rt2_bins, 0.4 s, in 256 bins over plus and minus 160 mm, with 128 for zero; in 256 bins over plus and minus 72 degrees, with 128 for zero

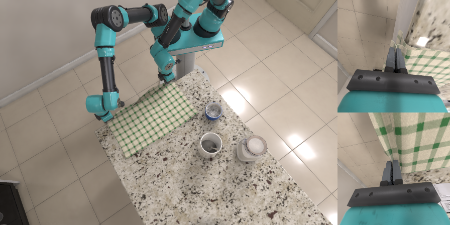R 616 -572 17, 0 0 -100, 92 39 0, 3. L 448 -214 12, 0 0 -100, 92 39 0, 3. Camera 1076 -259 1072, -37 2 -93, 18 98 -6

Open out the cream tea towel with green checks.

0 125 127 128 128 128 128 218 125 126 128 128 128 128 218
